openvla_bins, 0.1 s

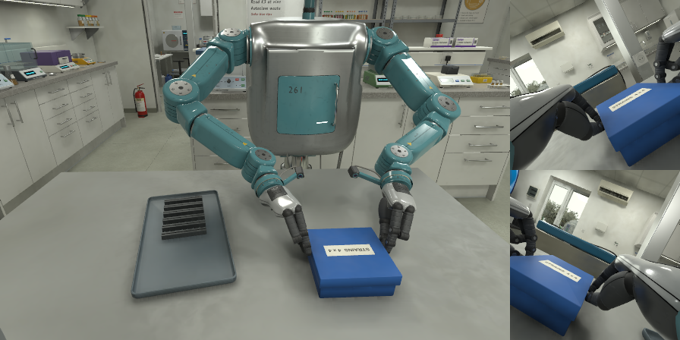R 99 151 600, 38 92 -10, 2 -12 -99, 0, tips 15 39 124, 16 55 125, 6 44 72. L 257 149 603, -29 95 -12, -2 12 99, 0, tips 15 -40 123, 16 -54 125, 6 -44 69. Base. Camera 438, 0 -91 -42

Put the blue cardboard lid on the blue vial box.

133 133 117 128 128 128 1 128 128 128 128 128 128 128 128 128 133 133 117 128 128 128 0 128 128 128 128 128 128 128 128 129 128 128 128
